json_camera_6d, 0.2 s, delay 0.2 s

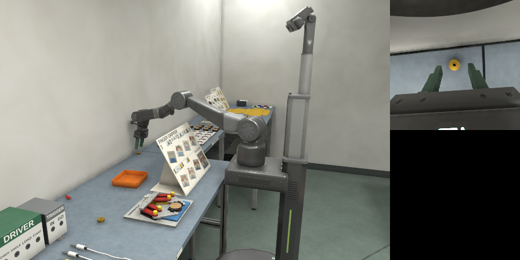R -378 110 1990, -22 92 31, 35 -23 91, 50. Base. Camera 644, 0 -97 -24
{"arm": {"position": [-0.378, 0.110, 1.990], "rotation": [-0.911, -0.307, 0.274, 0.350, -0.226, 0.909], "gripper": 0.050}, "base": [0.000, 0.000, 0.000]}

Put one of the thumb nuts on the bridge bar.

{"arm": {"position": [-0.378, 0.120, 1.992], "rotation": [-0.911, -0.306, 0.276, 0.350, -0.225, 0.909], "gripper": 0.050}, "base": [0.000, 0.000, 0.000]}
